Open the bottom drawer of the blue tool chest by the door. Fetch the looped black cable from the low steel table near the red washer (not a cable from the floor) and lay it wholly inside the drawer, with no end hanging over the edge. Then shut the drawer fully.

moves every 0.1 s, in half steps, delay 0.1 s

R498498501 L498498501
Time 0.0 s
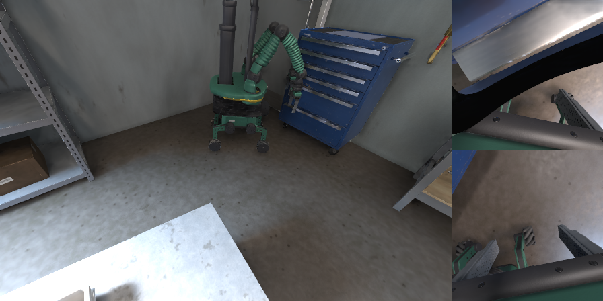C540 R642671594500600500500500400110e593542601 L655668675500600500500500400110e601546690

B498497504
B494491513
R499496498 B489482525
B483472537
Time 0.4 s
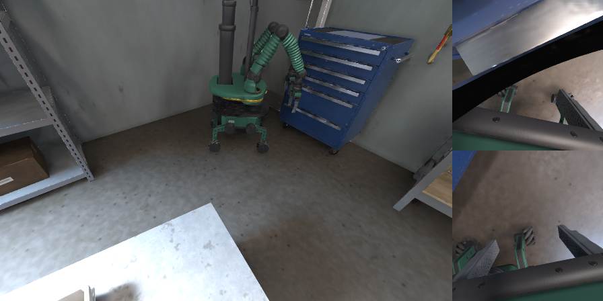C540 R642671594500600500504500400110e593542599 L652669676500600500504500400110e596546689

B478464548
B475458557
B472452565
B470448571
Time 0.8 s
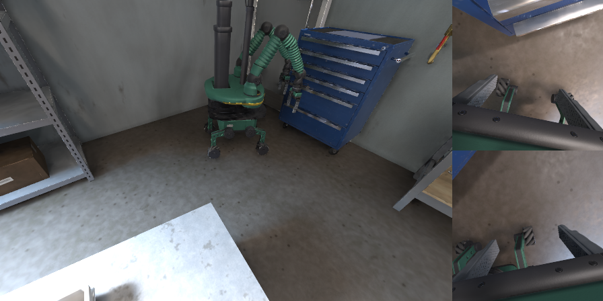C540 R640671592500600500521500402110e591542589 L636668675500600500521500402110e579546678

L499496498 B468445574
B468444575
B468445574
B470448570
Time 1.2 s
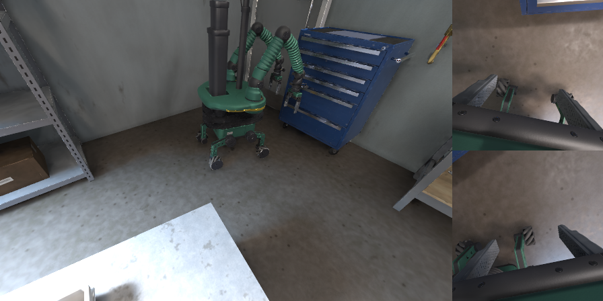C540 R638671590500600500543500409110e591542576 L615668670500600500543500410110e559546660

B472452565
B475457558
B479464548
B483473537
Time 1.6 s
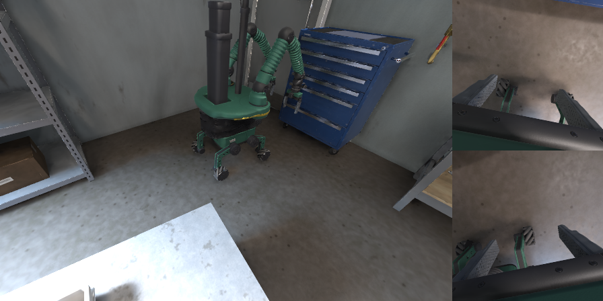C540 R637671588500600500558500419110e593542566 L600668662500600500558500419110e547546643

B488482526
B494491513
hold
hold
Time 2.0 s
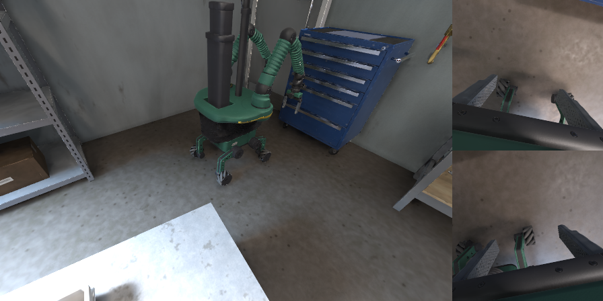C540 R637671588500600500562500422110e594542564 L596668660500600500562500422110e544546638

hold
hold
R500498500502502499460
R510506509509512496460
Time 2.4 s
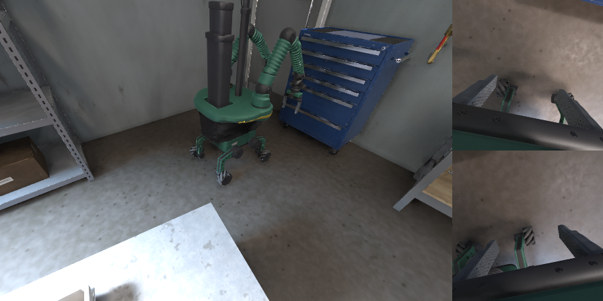C540 R637671588500600500562500421110e594542563 L596668660500600500562500422110e544546638

R521514517519524494460
R527518521525530491464
R529518520525530491500
R529516520525530491500
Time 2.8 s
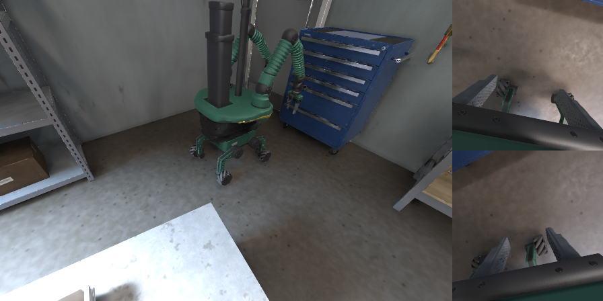C540 R642675592507599515545510411060e599543561 L596668660500600500562500422110e544546638

R528516518526530490500
R528516518526530489500
R530516517524530489500
R530516519525530491500
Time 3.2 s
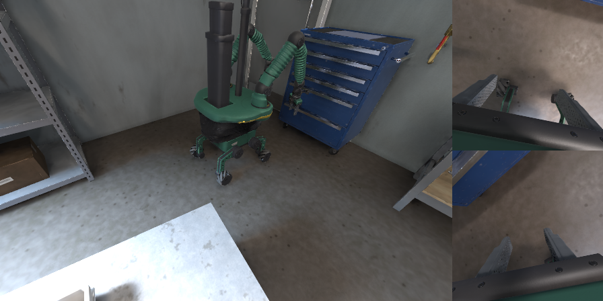C540 R648679595517595527529522407060e605545556 L596668660500600500562500422110e544546638

R530514519526530490500
R530512519526530490500
R530510519526530490500
R531512521528530490500
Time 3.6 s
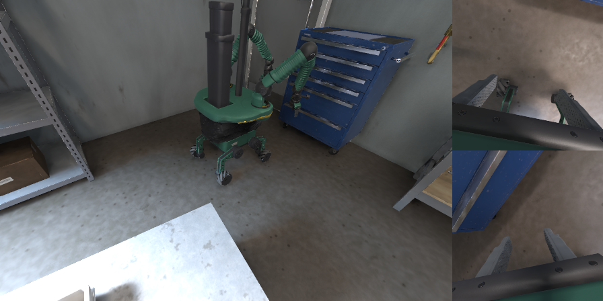C540 R654683599529588538510537407060e619554537 L596668660500600500562500422110e544546638

R533512520527530488500
R533512520527528488500
R534514522530528489500
R536516521532526488500
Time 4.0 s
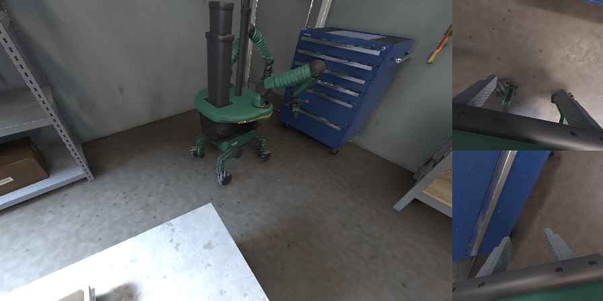C540 R661686603544577546494553416060e631573521 L596668660500600500562500422110e544546638

R537516523532524488500
R537518523534522487500
R539520524534520487500
R539520524536516488500
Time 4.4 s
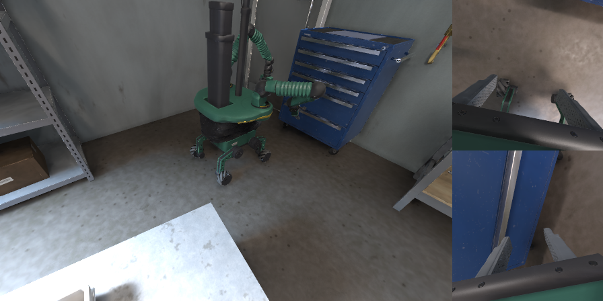C540 R669691608558562553485572432060e637598511 L597668660500600500562500422110e544546638

R539520524536514488500
R540520526538514487500
R543520527537512486500
R542520525537510486500
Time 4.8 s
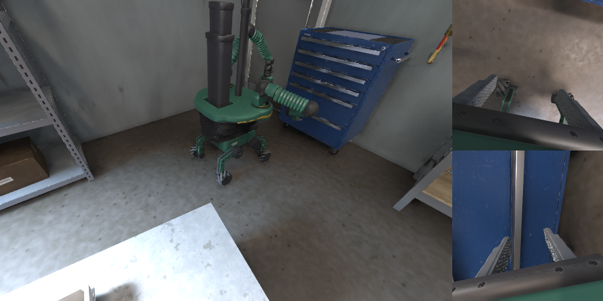C540 R680697614569539560486589457060e632632504 L597668660500600500562500422110e544546638

R539522524537508486500
R539522524537506486500
R539520524537506486500
R539522524537508486500
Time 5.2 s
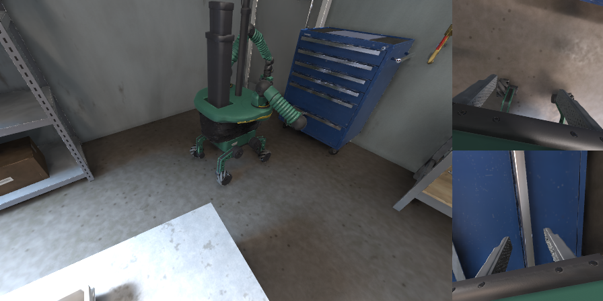C540 R689702619576515564494598484060e622655508 L596668660500600500562500422110e544546638

R536522521536508486500
R517514514522504490500
R502504505
R498498501502500499500
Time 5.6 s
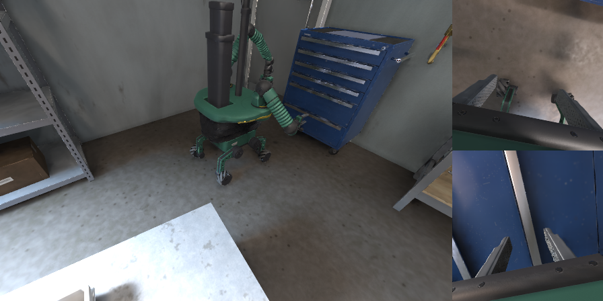C540 R694705622578500562500600500060e618666516 L597668660500600500562500422110e544546638

hold
R500496500
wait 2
R498494501
R498492501e495504498
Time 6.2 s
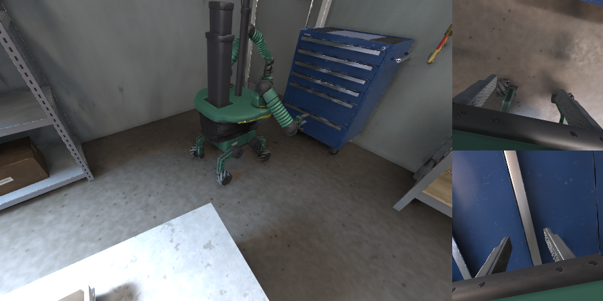C540 R694705622578500562500600500060e618666516 L596668660500600500562500422110e544546638

hold
hold
hold
R530500528500500500495
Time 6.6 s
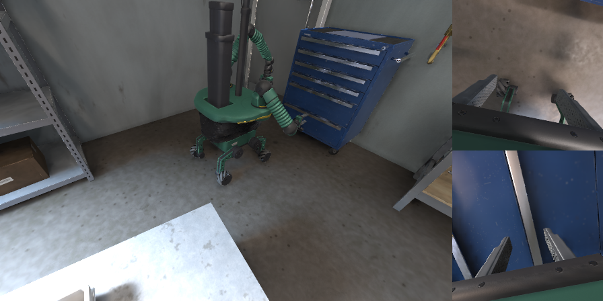C540 R694705622578500562500600500060e617666516 L596668660500600500562500422110e544546638

R560502552
R565502559
R557500549
R546500539
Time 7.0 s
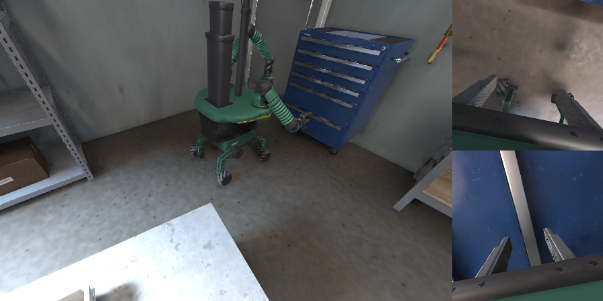C540 R707706632578499562500600501057e624665530 L597668660500600500562500422110e544546638

R534498527
R517496514e503500523
hold
hold
